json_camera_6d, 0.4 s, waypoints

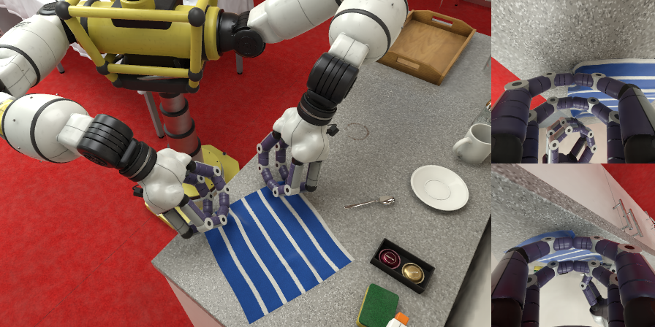R -68 128 899, 64 51 57, 8 -78 62, 0, tips 29 -11 210, 29 10 210, -29 10 211, -29 -9 211. L 87 55 961, -29 70 65, 44 70 -56, 0, tips 30 12 210, 29 -10 211, -29 -10 211, -29 9 211. Camera 826, -2 -61 -79
{"right": {"position": [-0.068, 0.128, 0.899], "rotation": [-0.764, 0.353, 0.540, 0.075, -0.782, 0.618], "gripper": 0.000, "thumb": [0.029, -0.011, 0.210], "index": [0.029, 0.010, 0.210], "middle": [-0.029, 0.010, 0.211], "ring": [-0.029, -0.009, 0.211]}, "left": {"position": [0.087, 0.055, 0.961], "rotation": [0.851, -0.121, 0.512, 0.438, 0.701, -0.563], "gripper": 0.000, "thumb": [0.030, 0.012, 0.210], "index": [0.029, -0.010, 0.211], "middle": [-0.029, -0.010, 0.211], "ring": [-0.029, 0.009, 0.211]}}

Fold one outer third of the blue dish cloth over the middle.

{"right": {"position": [-0.050, 0.081, 0.927], "rotation": [-0.753, 0.215, 0.622, 0.266, -0.765, 0.586], "gripper": 0.000, "thumb": [0.029, 0.004, 0.200], "index": [0.029, -0.014, 0.195], "middle": [-0.029, -0.016, 0.194], "ring": [-0.029, 0.017, 0.194]}, "left": {"position": [0.125, 0.045, 0.961], "rotation": [0.930, 0.053, 0.363, 0.191, 0.775, -0.603], "gripper": 0.000, "thumb": [0.030, -0.003, 0.200], "index": [0.029, 0.014, 0.195], "middle": [-0.029, 0.016, 0.194], "ring": [-0.029, -0.017, 0.194]}}
